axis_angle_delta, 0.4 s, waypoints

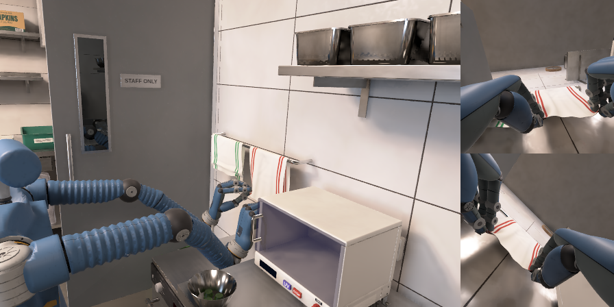R 978 -184 317, 93 -19 31, -30 6 95, 0, tips 27 64 198, 40 83 201, 8 79 199, -22 81 194. L 985 26 319, 84 -45 31, 28 -14 -95, 0, tips 26 -66 198, 39 -85 201, 7 -78 199, -22 -81 194. Camera 90 -1157 859, 54 81 -23, 84 -54 4

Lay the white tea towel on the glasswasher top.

right position: -7.0 0.0 12.5; rotation: 0.17 0.96 0.22 10.3; thumb: 0.3 3.1 -1.3; index: -0.4 -2.1 -0.9; middle: 0.0 -0.7 -0.4; ring: 0.0 0.0 0.0
left position: -7.5 0.1 12.4; rotation: 0.32 0.81 0.50 11.7; thumb: 0.4 -3.1 -1.3; index: -0.3 2.2 -0.9; middle: 0.1 0.7 -0.3; ring: 0.0 0.0 0.0
